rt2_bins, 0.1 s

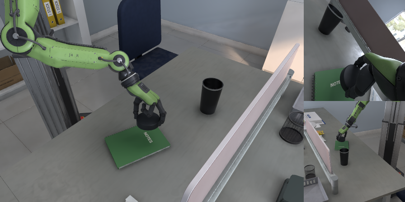R 386 -464 114, -8 -25 -96, 91 -42 4, 75, tips 15 4 125, 24 94 126, 6 94 125, -10 42 56. Camera 358 -1019 674, 6 75 -65, 100 -8 -1

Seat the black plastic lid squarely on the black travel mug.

0 144 136 140 127 125 131 97 128 128 128 128 128 128 128 128 128 128 128 128
